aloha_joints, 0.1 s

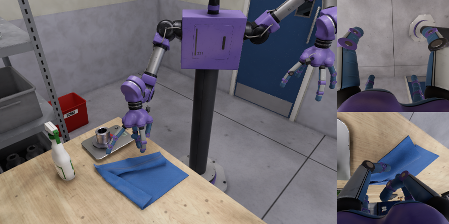R joints 28 19 99 78 -138 32, 656 -342 79, 31 10 -95, 84 44 32, 27, tips 0 -22 177, -25 0 113, 0 25 179, -140 0 160. L joints -1 137 118 -70 81 -93, 444 406 299, 0 0 -100, 0 -100 0, 195, tips 0 110 179, 110 0 179, 0 -110 179, -110 0 179. Camera 1447 -177 816, -82 -4 -57, -5 100 0
[-0.025, 2.394, 2.054, -1.222, 1.420, -1.631, 1.00, 0.000, 0.110, 0.179, 0.110, 0.000, 0.179, 0.000, -0.110, 0.179, -0.110, 0.000, 0.179, 0.490, 0.323, 1.727, 1.357, -2.413, 0.551, 0.14, 0.000, -0.022, 0.177, -0.025, 0.000, 0.113, 0.000, 0.025, 0.179, -0.140, 0.000, 0.160]

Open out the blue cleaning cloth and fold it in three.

[-0.024, 2.395, 2.055, -1.223, 1.420, -1.631, 1.00, 0.000, 0.110, 0.179, 0.110, 0.000, 0.179, 0.000, -0.110, 0.179, -0.110, 0.000, 0.179, 0.440, 0.289, 1.813, 1.363, -2.409, 0.735, 0.14, 0.000, -0.022, 0.177, -0.025, 0.000, 0.113, 0.000, 0.025, 0.179, -0.140, 0.000, 0.160]
